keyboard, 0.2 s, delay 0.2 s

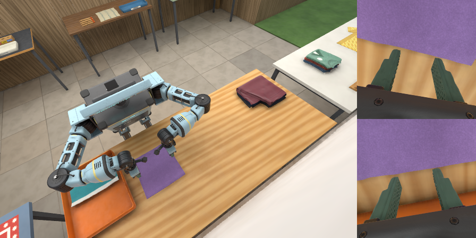R -335 991 296, 2 100 -2, 53 -2 -85, 46. L -134 991 423, 1 100 -2, -53 2 85, 46. Base. Camera 1874, -7 82 56, 100 8 0

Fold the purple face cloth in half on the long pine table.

R> d18 f5 s30 L> d18 f4 s31 i1
